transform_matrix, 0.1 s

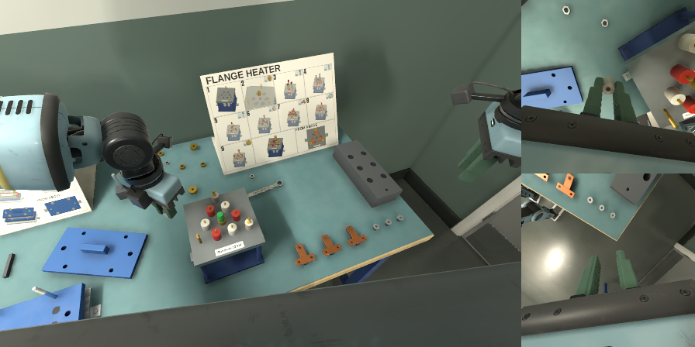R 378 -443 253, 0 -1 -100, 85 -53 1, 25. L 430 164 141, 0 0 -100, -53 -85 0, 16. Base. Head -7 50. Camera 121 -9 613, 63 -8 -77, -12 -99 0
right matrix: 0.534 0.846 0.001 0.378 0.846 -0.534 -0.008 -0.443 -0.006 0.005 -1.000 0.253; gripper: 0.025
left matrix: 0.849 -0.528 0.005 0.430 -0.528 -0.849 -0.003 0.164 0.006 0.000 -1.000 0.141; gripper: 0.016
base: 0.000 0.000 0.000
head: -0.121 0.879

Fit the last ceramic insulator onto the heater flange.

right matrix: 0.534 0.846 0.001 0.378 0.846 -0.534 -0.008 -0.443 -0.006 0.006 -1.000 0.254
left matrix: 0.849 -0.529 -0.001 0.394 -0.529 -0.849 -0.004 0.130 0.001 0.004 -1.000 0.176; gripper: 0.000
